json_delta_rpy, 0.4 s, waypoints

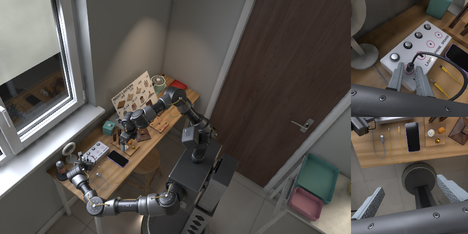R 454 53 355, 0 0 -100, 0 -100 0, 110. L 702 159 65, 31 -67 -68, -91 -41 -1, 24. Base. Camera -43 867 1744, 19 -63 -76, -88 -46 15

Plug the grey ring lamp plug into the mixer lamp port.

{"right": {"position": {"x": -0.2, "y": 0.3, "z": 0.0}}, "left": {"position": {"x": -32.8, "y": 53.0, "z": 61.8}, "rotation": {"roll": 4.7, "pitch": -3.4, "yaw": -4.2}}}
